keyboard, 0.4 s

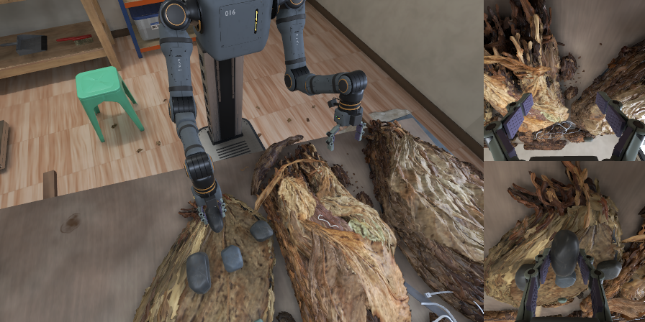R -78 802 309, 11 97 -22, 91 0 42, 47. L 381 735 554, 14 93 -34, 92 0 39, 106. Camera 896, 2 84 55, 100 -2 0

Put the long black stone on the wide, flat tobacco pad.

R> f22 s1 x16
